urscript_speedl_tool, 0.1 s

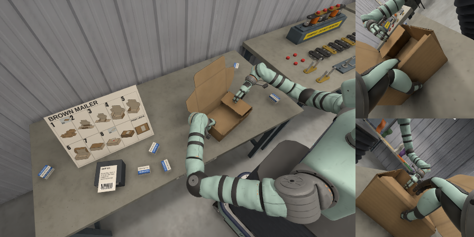R 333 807 669, -36 88 -33, -65 -48 -59, 56, tips 13 4 105, 18 73 105, 4 73 105. L 159 878 513, -2 100 -1, -74 -2 -67, 3, tips 13 -30 104, 17 -46 104, 4 -46 103. Base. Camera 896, -1 83 56, 100 2 0

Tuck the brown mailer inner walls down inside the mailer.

speedl(in_tool([0.000, -0.011, 0.054, 0.29, 0.01, 0.00]), a=5) # right
rq_move(84) # right
set_thumb([0.004, 0.008, -0.011]) # right
set_index([0.000, 0.000, 0.000]) # right
set_middle([0.000, 0.000, 0.000]) # right
speedl(in_tool([0.000, 0.000, 0.000, 0.00, 0.00, 0.00]), a=5) # left
rq_move(255) # left
set_thumb([0.000, 0.000, 0.000]) # left
set_index([0.000, 0.000, 0.000]) # left
set_middle([0.000, 0.000, 0.000]) # left
set_base([0.000, 0.000, 0.00])
